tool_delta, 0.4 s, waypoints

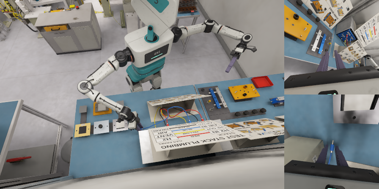R -18 1033 226, 39 88 -25, 5 25 97, 30. L 679 834 649, -40 61 -69, -52 -77 -37, 24. Base. Camera 1060, -1 89 46, 100 1 0

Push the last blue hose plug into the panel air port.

R501501502500500500470 L500500500500500500500
